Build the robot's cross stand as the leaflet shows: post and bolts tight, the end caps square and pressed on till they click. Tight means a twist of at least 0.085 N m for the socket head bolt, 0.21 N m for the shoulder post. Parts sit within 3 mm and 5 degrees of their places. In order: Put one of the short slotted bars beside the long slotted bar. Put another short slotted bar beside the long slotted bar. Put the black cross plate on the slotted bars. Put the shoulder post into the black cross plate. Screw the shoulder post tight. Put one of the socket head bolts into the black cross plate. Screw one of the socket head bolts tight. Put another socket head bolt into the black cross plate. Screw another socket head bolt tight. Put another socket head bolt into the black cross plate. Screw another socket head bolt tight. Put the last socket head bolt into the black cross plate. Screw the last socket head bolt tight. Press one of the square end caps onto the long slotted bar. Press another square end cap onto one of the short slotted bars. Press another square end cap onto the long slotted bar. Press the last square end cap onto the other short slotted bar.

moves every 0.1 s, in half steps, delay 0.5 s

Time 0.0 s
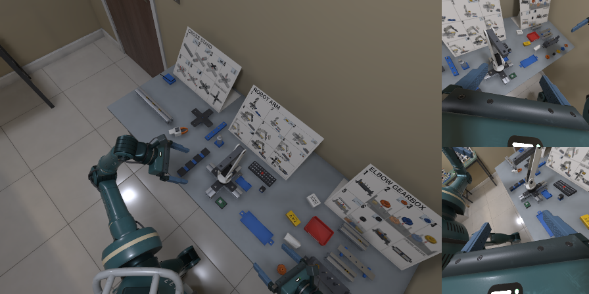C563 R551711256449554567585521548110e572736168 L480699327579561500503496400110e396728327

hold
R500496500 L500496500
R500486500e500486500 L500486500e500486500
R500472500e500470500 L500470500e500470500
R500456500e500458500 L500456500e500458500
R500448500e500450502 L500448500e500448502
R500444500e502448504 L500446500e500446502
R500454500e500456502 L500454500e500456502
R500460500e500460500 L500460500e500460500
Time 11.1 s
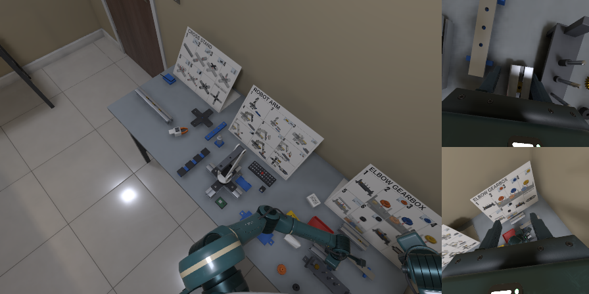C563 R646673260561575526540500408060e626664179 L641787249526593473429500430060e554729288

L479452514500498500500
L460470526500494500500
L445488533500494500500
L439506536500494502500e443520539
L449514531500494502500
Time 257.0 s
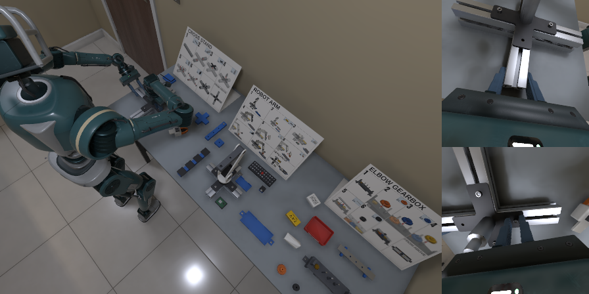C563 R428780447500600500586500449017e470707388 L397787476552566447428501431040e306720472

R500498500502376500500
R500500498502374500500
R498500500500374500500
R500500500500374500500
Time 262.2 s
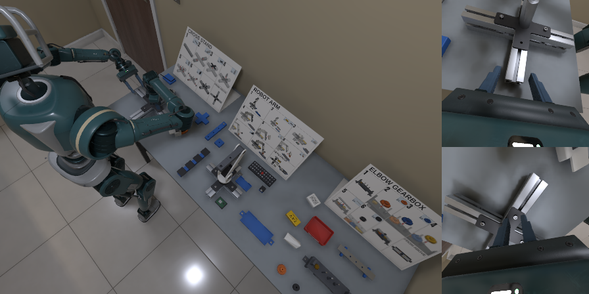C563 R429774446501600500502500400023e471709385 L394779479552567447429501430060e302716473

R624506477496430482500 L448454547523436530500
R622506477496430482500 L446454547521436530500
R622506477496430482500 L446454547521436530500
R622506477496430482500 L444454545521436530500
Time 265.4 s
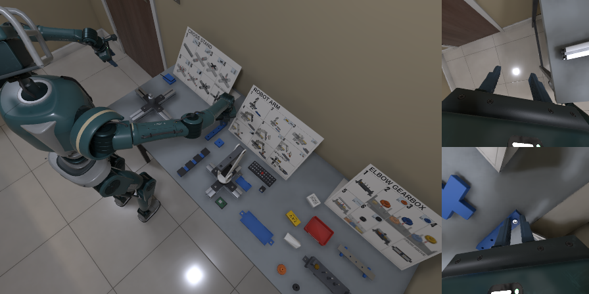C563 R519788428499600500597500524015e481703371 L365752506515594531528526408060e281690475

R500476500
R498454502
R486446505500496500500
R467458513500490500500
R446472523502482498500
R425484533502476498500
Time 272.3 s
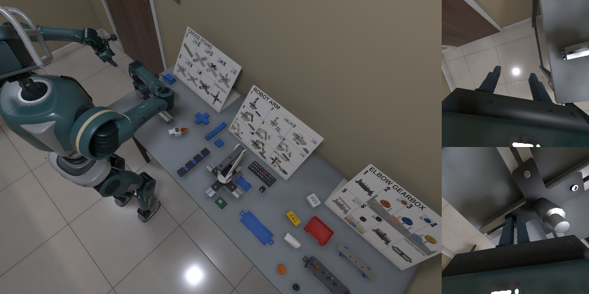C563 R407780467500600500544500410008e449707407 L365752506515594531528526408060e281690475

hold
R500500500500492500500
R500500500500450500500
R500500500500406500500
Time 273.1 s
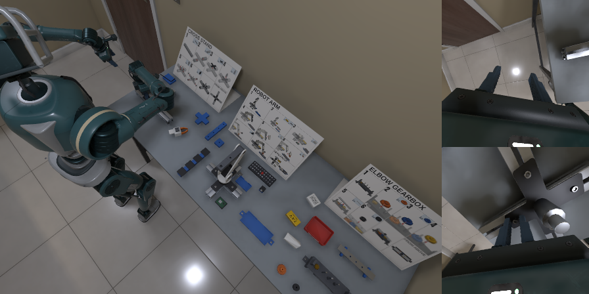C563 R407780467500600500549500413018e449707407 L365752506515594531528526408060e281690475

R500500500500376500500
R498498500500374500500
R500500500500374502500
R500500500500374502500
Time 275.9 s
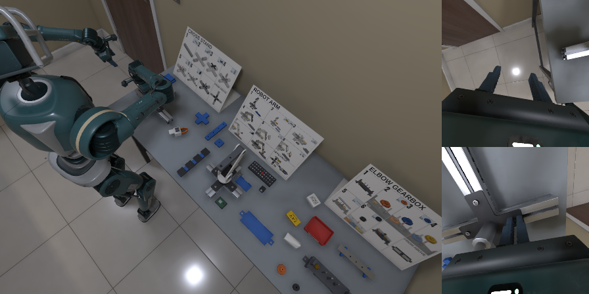C563 R407779467500600500444500583007e449700410 L365752506515594531528526408060e281690475

R500502498498626500500
R500502498498626500500
R500502498498624500500
R500502498498624500500
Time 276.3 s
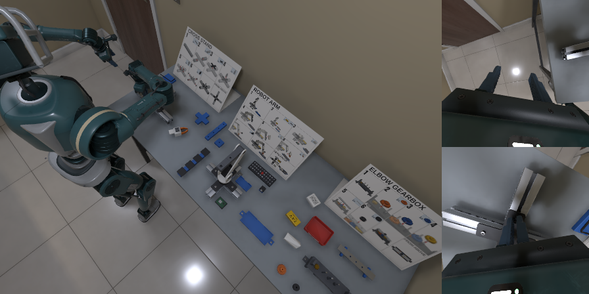C563 R407779467500600500529500596007e449701409 L365752506515594531528526408060e281690475

R500502498498626500500e500504498
R500502498498626500500
R498502498498626500500
R498500498500620500500
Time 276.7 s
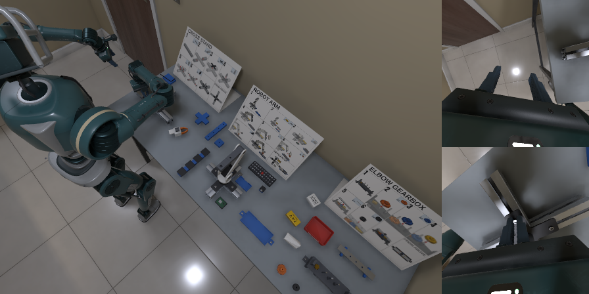C563 R407779467500600500593500537007e449703409 L365752506515594531528526408060e281690475

R498500498500592500500
R498500498498558502500
R498500498498528502500
hold
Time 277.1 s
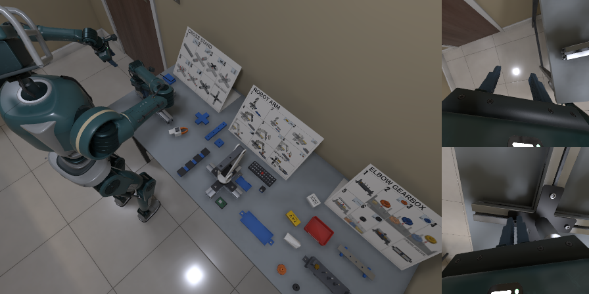C563 R407779467500600500587500450007e449705408 L365752506515594531528526408060e281690475

hold
R498500498500500500511
hold
hold
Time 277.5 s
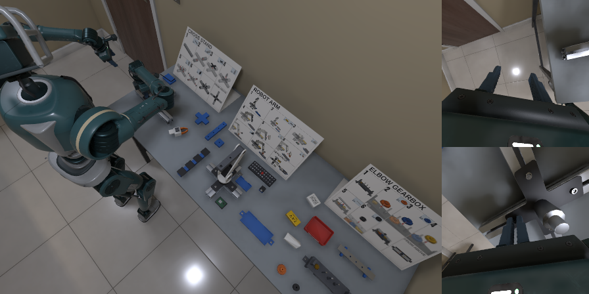C563 R407779467500600500545500411007e449707408 L365752506515594531528526408060e281690475

R500500502
R500500502500490500500
R498500500500450500500
R500500500500404500500
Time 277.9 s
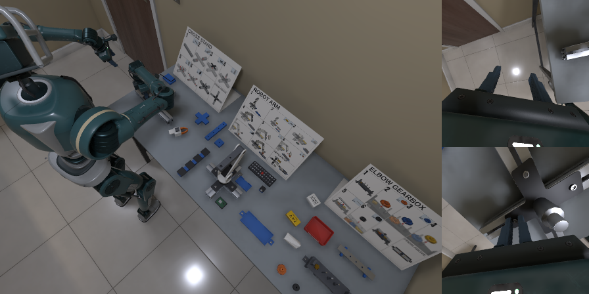C563 R407779467500600500543500410017e449707407 L365752506515594531528526408060e281690475

R500500500500380500500
R500500500500374500500
R500500500502374502500
R500500500502374502500
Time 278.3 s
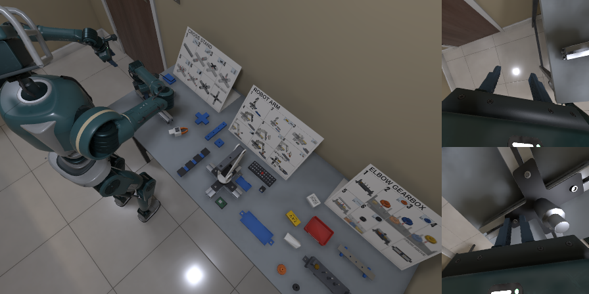C563 R407779467500600500548500413018e449707407 L365752506515594531528526408060e281690475

R502500500500376500500
R500500500500374500500
R500500500500374500500
R500500500502374500500
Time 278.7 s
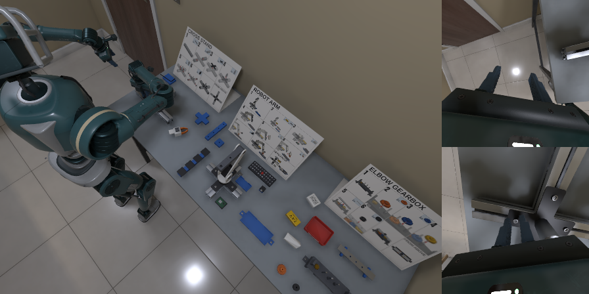C563 R407779467500600500598500478018e449705408 L365752506515594531528526408060e281690475

R500498500502376500500
R500500500500376500500
R500500500500374500500
R500500500500374502500
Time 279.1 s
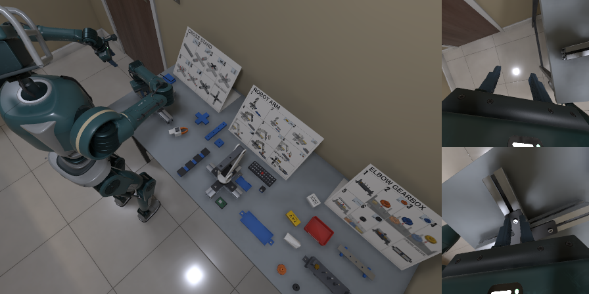C563 R407779467500600500578500563018e449703409 L365752506515594531528526408060e281690475

R500500500500374500500
R500500500500374500500
R500500500500374500500
R500500500500380502500
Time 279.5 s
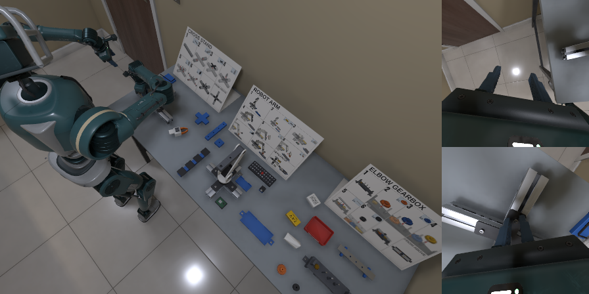C563 R407779467500600500500500600018e449701410 L365752506515594531528526408060e281690475

R500500500500408500500
R500500500502442500482
R500500500500472500500
R500500500500490500500
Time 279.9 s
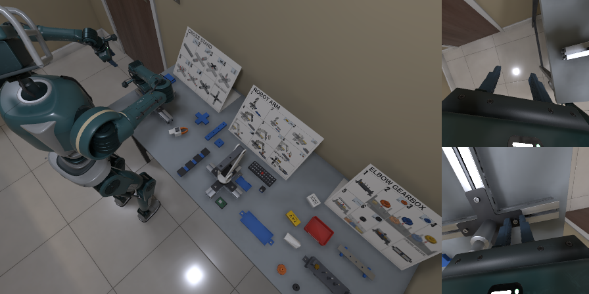C563 R407779467500600500422500562018e449699410 L365752506515594531528526408060e281690475

hold
R500500500500508500500
R500500500500550500500
R500500500500596500500
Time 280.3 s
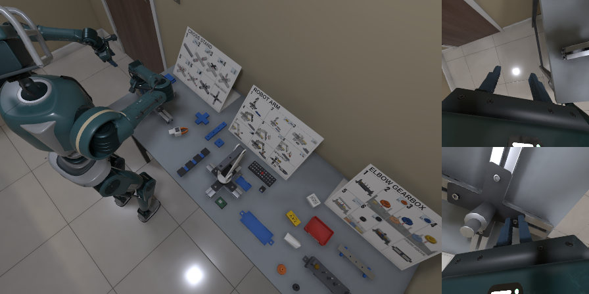C563 R407779467500600500400500509010e449699410 L365752506515594531528526408060e281690475

R500500500500620500500
R500500500500624500500
R500500500498626500500
R500500500498626500500
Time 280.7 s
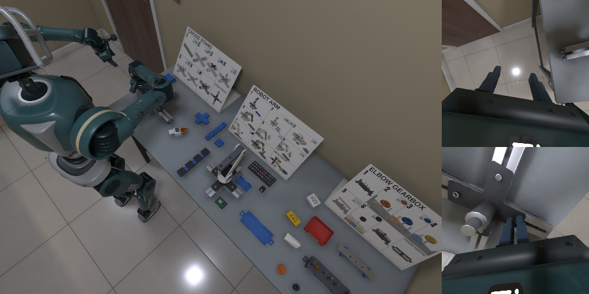C563 R407779467500600500401500512007e449698410 L365752506515594531528526408060e281690475

R500500500500626500500
R500500500500626500500
R500500498498626500500
R500500498498626500500
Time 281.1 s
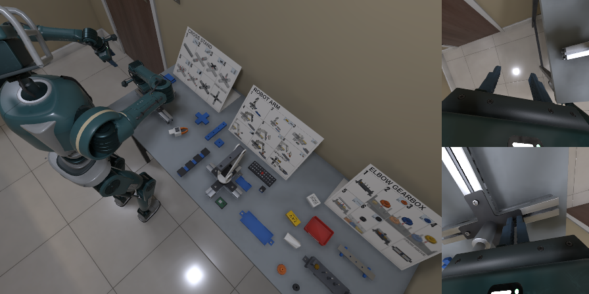C563 R407779467500600500443500582007e449700410 L365752506515594531528526408060e281690475

R500500498500626500500
R500500498498626500500
R500500498498626500500
R500500498498624500500
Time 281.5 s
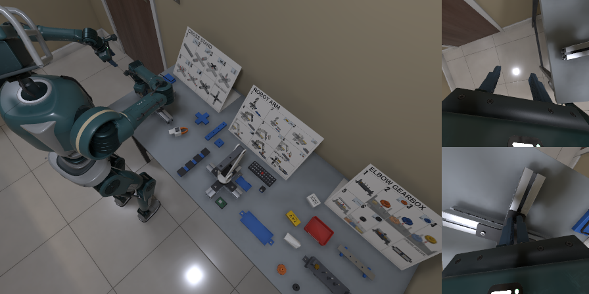C563 R407779467500600500529500596007e449701409 L365752506515594531528526408060e281690475

R500500498498624500500
R500500498498626500500
R500500498498626500500e500506498
R498500498498620500500
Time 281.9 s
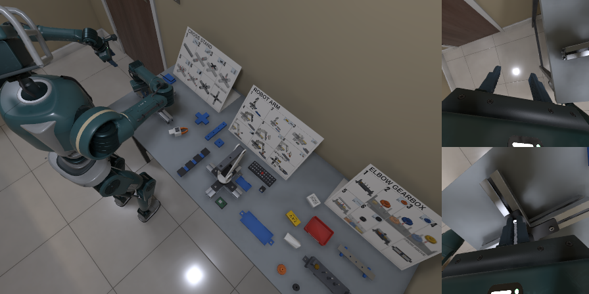C563 R407779467500600500593500536007e449703409 L365752506515594531528526408060e281690475

R498500498498592500500
R498500498500558500500
R498500498500528500500
hold
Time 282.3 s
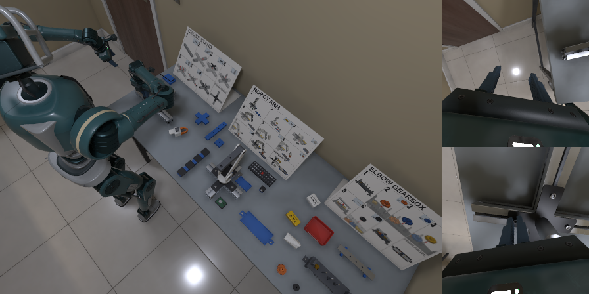C563 R407779467500600500587500450007e449706408 L365752506515594531528526408060e281690475

hold
R498500500500500502510
hold
hold
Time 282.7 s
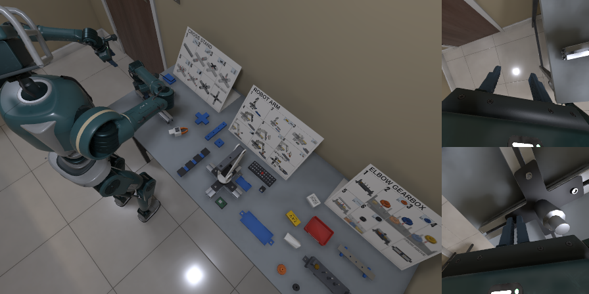C563 R407779467501600500545500411007e449707407 L365752506515594531528526408060e281690475

R500500500
R500500500500490500500
R500500500500450500500
R500500500500404500500
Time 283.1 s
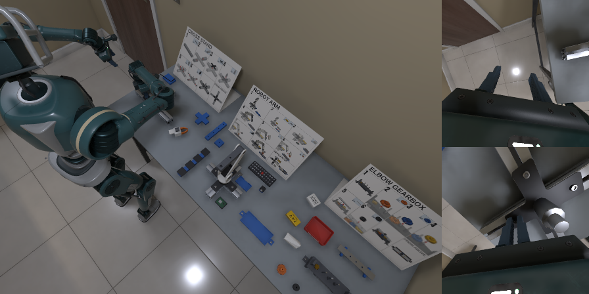C563 R407779467500600500543500410014e449707407 L365752506515594531528526408060e281690475

R500500500500380500500
R500500500500374500500
R500500500502374500500
R500500500502374500500
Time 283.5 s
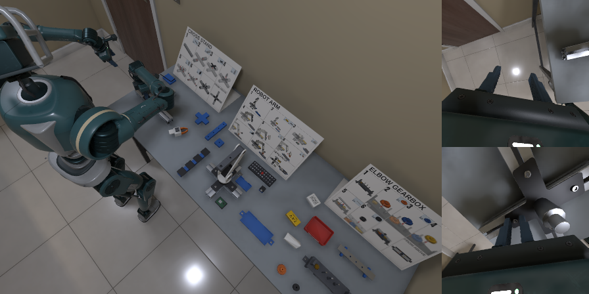C563 R407780467500600500549500413017e449707407 L365752506515594531528526408060e281690475

R502500500502376500500
R500500500500376500500
R500500500500374500500
R500500500500374500500
